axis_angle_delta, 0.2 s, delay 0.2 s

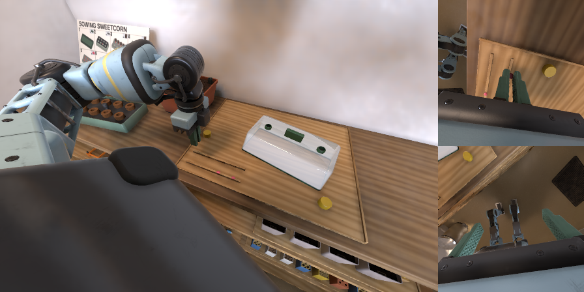R 339 -137 271, 0 0 -100, 0 -100 0, 110. L 378 347 71, 0 1 -100, 92 39 0, 8. Base. Head 46 48. Camera 193 57 413, 47 48 -74, 72 -70 0

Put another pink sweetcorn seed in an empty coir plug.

right position: 0.0 0.0 0.0
left position: -1.7 6.9 3.6; rotation: 0.00 -0.04 1.00 1.5; gripper: 0.6
